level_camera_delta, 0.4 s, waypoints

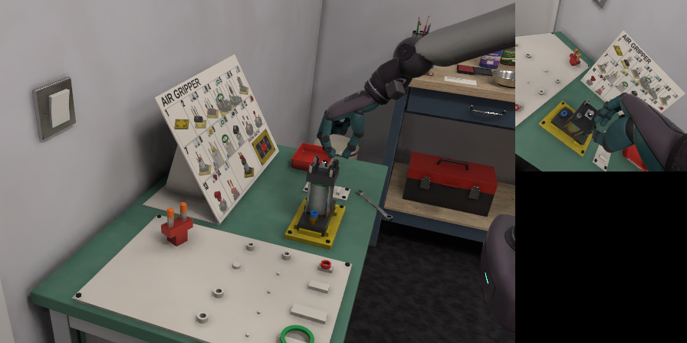R 197 420 932, 1 100 0, -97 1 24, 13, tips 15 33 124, 23 61 126, 6 61 125, -10 40 66, -21 40 59. Base. Camera 588, 3 46 89, 100 -6 0

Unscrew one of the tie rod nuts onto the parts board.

R498500498500563501501t500500500i500500500m500499500r500500500l500500500 B500500500
